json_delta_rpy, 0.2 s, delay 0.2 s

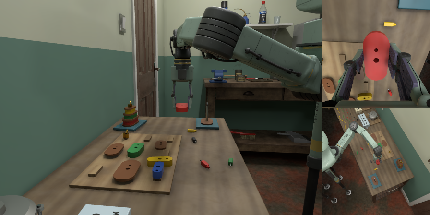R 588 -243 931, 0 0 -100, -99 13 0, 45. Base. Camera 685 650 1098, -2 -98 -20, -100 2 -1

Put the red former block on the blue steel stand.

{"arm": {"position": {"x": -31.1, "y": -35.1, "z": 5.1}, "rotation": {"roll": 0.3, "pitch": -0.1, "yaw": -0.8}, "grip": 0.30}}
